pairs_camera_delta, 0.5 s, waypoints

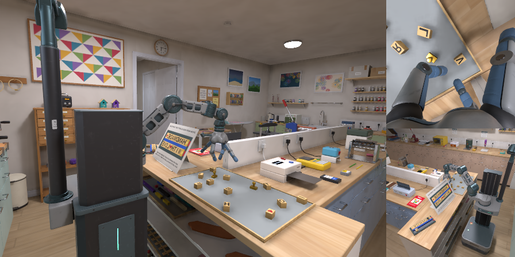R 146 174 1137, -4 99 13, 69 -6 72, 27, tips 0 -23 157, 124 0 138, 0 23 158, -124 0 138. Base. Camera 417, 3 -99 -13

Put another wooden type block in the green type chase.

position x=-11 y=+6 z=+24 rotation rx=+0.4 ry=-4.0 rz=-1.2 grip=-1 thumb thumb_x=+0 thumb_y=+0 thumb_z=+0 index index_x=+0 index_y=+0 index_z=+0 middle middle_x=+0 middle_y=+0 middle_z=+0 ring ring_x=-1 ring_y=+0 ring_z=+0 | base forward=+0 left=+0 turn_left=+0.0
